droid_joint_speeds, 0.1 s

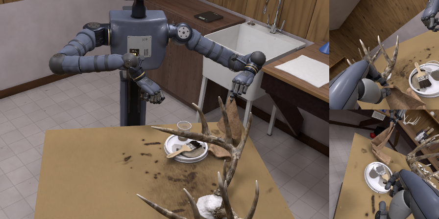R joints 87 31 -79 109 80 -64 18, 482 17 1103, 0 0 -100, 47 88 0, 17, tips 17 24 106, 17 69 108, 6 44 74, -10 40 66, -21 40 60. L joints 31 61 -1 96 100 -70 -33, 552 368 1160, 30 -29 -91, -65 63 -42, 0, tips 15 -37 125, 17 -51 126, 6 -45 63, -10 -43 56, -22 -41 51. Torso joints 758. Camera 1939 -231 2068, -81 17 -56, 17 98 6

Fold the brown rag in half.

[0.00, 0.00, 0.00, -0.01, 0.01, 0.00, -0.02, 0.82, 0.000, 0.000, 0.000, 0.000, 0.000, 0.000, 0.000, 0.000, 0.000, 0.000, 0.000, 0.000, 0.000, 0.000, 0.000, 0.18, 0.18, 0.22, 0.10, 0.39, -0.33, 0.17, 1.00, 0.000, 0.000, 0.000, 0.000, 0.000, 0.000, 0.000, 0.000, 0.000, 0.000, 0.000, 0.000, 0.000, 0.000, 0.000, 0.000]
